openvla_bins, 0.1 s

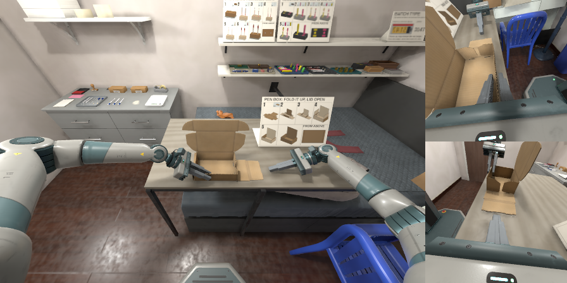R 311 146 750, -88 35 32, 0 -68 73, 0. L -23 166 691, 78 46 43, 0 69 -72, 16. Base. Head 0 43. Camera 641, 0 -73 -68

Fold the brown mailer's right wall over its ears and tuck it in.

128 128 128 128 128 128 0 128 129 129 128 124 132 32 128 128 128 128 128
